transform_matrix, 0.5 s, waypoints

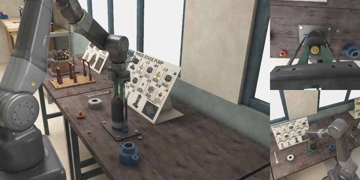R 494 154 173, 0 0 -100, 13 -99 0, 33. Base. Camera 32 -769 606, 47 80 -37, 86 -51 0
matrix: 0.992 0.129 0.000 0.494 0.129 -0.992 -0.003 0.154 -0.001 0.003 -1.000 0.173; gripper: 0.033
base: 0.000 0.000 0.000

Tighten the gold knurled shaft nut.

matrix: 0.395 0.919 -0.001 0.494 0.919 -0.395 -0.002 0.154 -0.002 0.000 -1.000 0.173
